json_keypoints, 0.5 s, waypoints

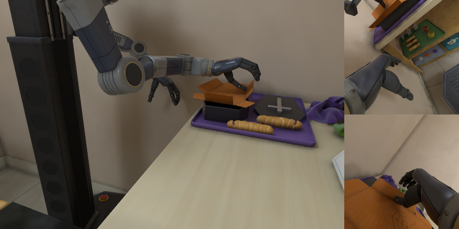R 542 152 895, 75 -1 -66, 66 0 75, 38, tips 15 20 125, 21 73 125, 4 73 125, -13 73 122, -27 76 109. L 209 261 762, 0 0 -100, -100 9 0, 96, tips 15 12 123, 21 -106 124, 4 -106 125, -13 -107 122, -28 -104 102. Base. Camera 423 -705 1102, -16 91 -38, 98 18 2
{"right": {"points": [451.8, 152.6, 973.7, 522.8, 151.8, 872.7, 561.2, 151.6, 916.5], "thumb": [15.1, 20.0, 124.5], "index": [21.2, 73.2, 125.4], "middle": [3.9, 73.5, 125.4], "ring": [-12.8, 73.0, 121.5], "little": [-27.2, 75.7, 108.9]}, "left": {"points": [209.4, 260.6, 882.2, 151.1, 265.5, 762.4, 266.7, 255.6, 762.0], "thumb": [15.0, 12.0, 123.1], "index": [21.1, -105.7, 124.2], "middle": [4.0, -106.2, 125.3], "ring": [-12.6, -106.9, 121.6], "little": [-28.2, -104.4, 102.2]}, "base": [0.0, 0.0, 0.000]}

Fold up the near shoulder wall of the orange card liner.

{"right": {"points": [473.2, 157.8, 1022.3, 513.5, 155.4, 905.6, 562.2, 151.2, 937.0], "thumb": [15.1, 20.5, 124.6], "middle": [4.2, 73.3, 124.8], "ring": [-12.8, 73.2, 121.5], "little": [-27.2, 75.5, 108.9]}, "left": {"points": [209.0, 260.3, 882.3, 150.9, 265.3, 762.5, 266.5, 255.4, 762.2]}, "base": [0.2, -0.1, 0.000]}
